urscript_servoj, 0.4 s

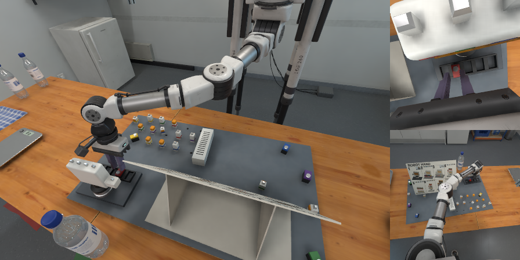R joints 9 83 84 48 -71 -85 -65, 854 -367 82, 18 3 -98, 14 -99 0, 23. Torso joints 612. Base. Camera 1060 67 591, -63 -34 -70, -40 91 -8
servoj([0.1578, 1.4434, 1.4672, 0.8389, -1.2410, -1.4875, -1.1335])
rq_move(202)
set_torso([0.612])
set_base([0.000, 0.000, 0.0000])

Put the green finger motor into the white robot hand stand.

servoj([-0.1532, 1.5085, 1.4097, 1.3595, -1.3012, -1.6593, -1.3404])
rq_move(186)
set_base([0.000, 0.000, 0.0001])
